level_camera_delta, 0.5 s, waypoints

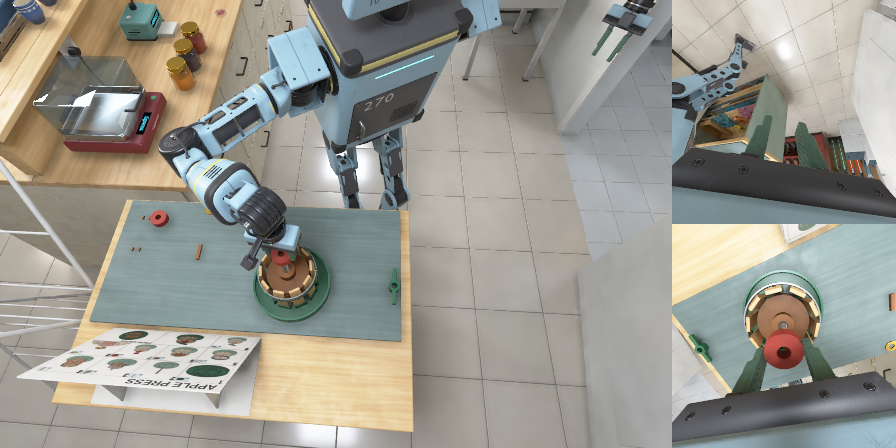R -167 827 347, 0 100 0, -98 0 22, 49. L 769 802 964, -31 88 -37, 75 -2 -66, 34. Base. Camera 1051, -4 89 45, 100 4 0

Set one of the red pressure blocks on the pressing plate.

R499513491500500500490 L500500500 B500500500
